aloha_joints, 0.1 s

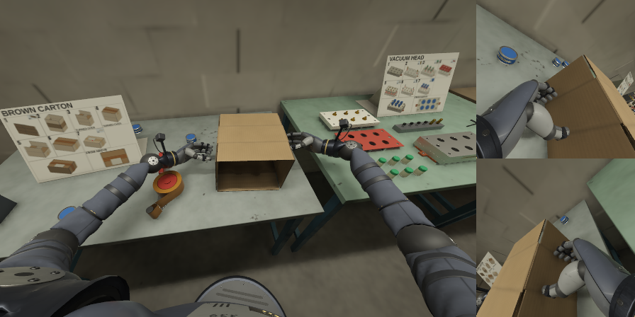R joints 47 31 -41 64 115 -52 20, 656 -104 914, -21 96 -19, 96 17 -22, 70, tips 15 4 125, 21 89 125, 4 90 125, -12 90 122, -27 89 109. L joints 18 47 -25 93 98 -30 40, 593 212 867, 17 -96 -24, -95 -22 22, 71, tips 16 -4 124, 21 -90 125, 4 -89 125, -12 -90 122, -27 -89 109. Torso joints 646. Base. Head 9 47. Camera 129 12 1357, 67 11 -73, 16 -99 0
[0.312, 0.828, -0.439, 1.615, 1.710, -0.520, 0.697, 0.74, 0.016, -0.004, 0.124, 0.021, -0.090, 0.125, 0.004, -0.089, 0.125, -0.012, -0.090, 0.122, -0.027, -0.089, 0.109, 0.823, 0.541, -0.709, 1.117, 2.010, -0.900, 0.353, 0.73, 0.015, 0.004, 0.125, 0.021, 0.089, 0.125, 0.004, 0.090, 0.125, -0.012, 0.090, 0.122, -0.027, 0.089, 0.109, 0.646, 0.000, 0.000, 0.000, 0.158, 0.820]

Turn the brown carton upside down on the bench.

[0.283, 0.787, -0.383, 1.601, 1.820, -0.538, 0.693, 0.73, 0.015, -0.003, 0.124, 0.021, -0.090, 0.125, 0.004, -0.089, 0.125, -0.012, -0.090, 0.122, -0.027, -0.092, 0.108, 0.789, 0.506, -0.676, 1.055, 2.071, -0.924, 0.356, 0.73, 0.015, 0.004, 0.125, 0.021, 0.089, 0.125, 0.004, 0.089, 0.125, -0.012, 0.089, 0.122, -0.027, 0.091, 0.109, 0.646, 0.000, 0.000, 0.000, 0.158, 0.820]
